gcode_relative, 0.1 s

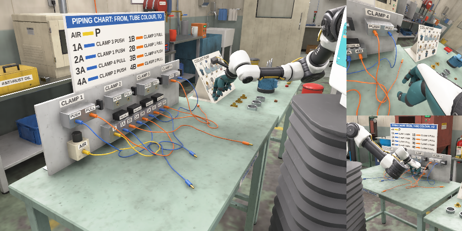R 373 -477 131, 26 6 -96, 21 -98 0, 14, tips 15 27 124, 15 67 125, 6 44 74, -10 41 66, -21 39 60. Base. Camera 437 739 528, 10 -92 -38, -99 -11 1

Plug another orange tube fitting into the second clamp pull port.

G91 G1 X0.3 Y-0.5 Z-0.4 A0.0 B0.0 C0.0 S13.6
M100 (base) -4.2 -7.3 -0.2
